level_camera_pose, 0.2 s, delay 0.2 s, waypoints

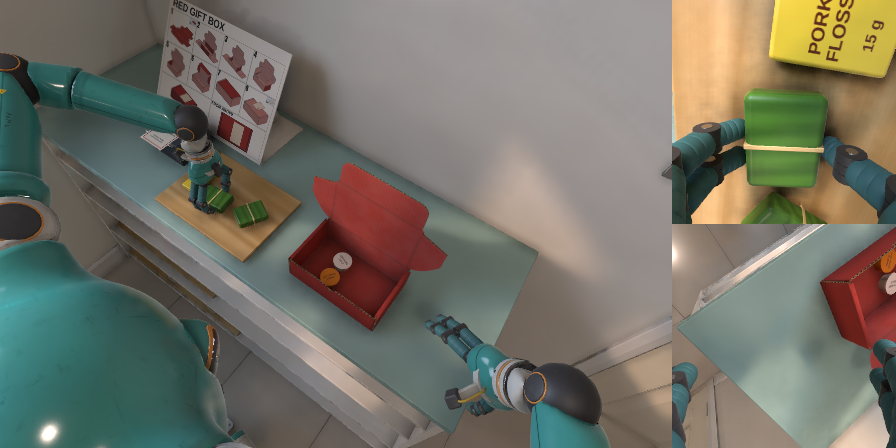R 241 657 177, -14 91 39, -41 -41 82, 126, tips 0 -75 145, 12 74 147, -12 74 147. L -246 794 611, 5 100 -2, 48 0 88, 52, tips 0 35 145, 12 -34 147, -12 -34 146. Base. Camera 1645, 5 82 56, 100 -7 0
R560664294486591539459459582126t500500500i500500500m500500500 L439699403505600498548500588052t500500500i500500500m500500500 B500500500

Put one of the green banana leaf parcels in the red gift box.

R560664294486591538459459582126t500500501 L439694403505600497547500588034t500470490i500524494m500524494 B500501500
